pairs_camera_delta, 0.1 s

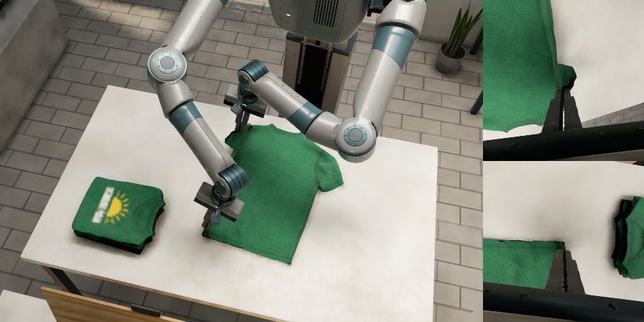R -101 186 1498, -28 52 81, -88 -47 -1, 3. L -4 -108 1622, -14 50 85, -93 -35 5, 4. Base. Camera 1405, 0 -55 -84

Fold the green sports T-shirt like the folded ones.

R: position x=+12 y=+2 z=-5 rotation rx=+1.4 ry=-3.9 rz=+3.1 grip=+1 | L: position x=+30 y=+3 z=-10 rotation rx=+1.2 ry=-1.8 rz=+2.4 grip=+1 | base forward=+0 left=+0 turn_left=+0.0
